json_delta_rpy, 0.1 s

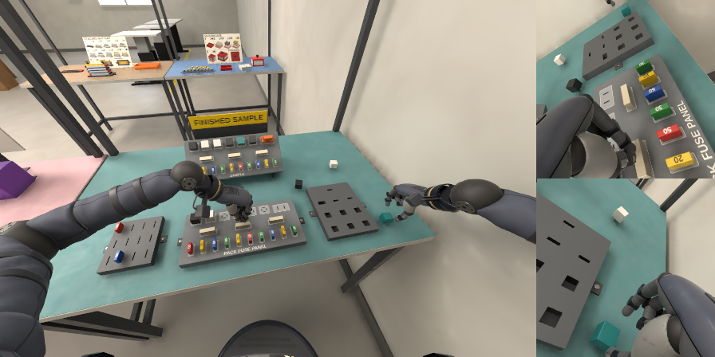R 469 -403 71, 0 0 -100, 100 6 0, 25, tips 15 19 124, 15 75 125, 7 43 74, -10 40 66, -22 39 60. L 437 80 66, -10 -3 -99, -35 94 0, 0, tips 12 -42 124, 17 -51 125, 6 -44 66, -10 -42 58, -22 -41 53. Base. Head 0 45. Camera 133 0 552, 71 0 -71, 0 -100 0

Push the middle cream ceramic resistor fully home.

{"left": {"position": {"x": -1.5, "y": -4.8, "z": 0.9}, "rotation": {"roll": 0.0, "pitch": 0.1, "yaw": 3.3}, "thumb": {"thumb_x": 0.5, "thumb_y": -2.5, "thumb_z": -1.5}, "index": {"index_x": 0.5, "index_y": 2.5, "index_z": -1.5}, "middle": {"middle_x": 0.0, "middle_y": 0.0, "middle_z": -1.9}, "ring": {"ring_x": 0.1, "ring_y": -0.7, "ring_z": -1.0}, "little": {"little_x": 0.1, "little_y": -1.5, "little_z": -0.8}}}
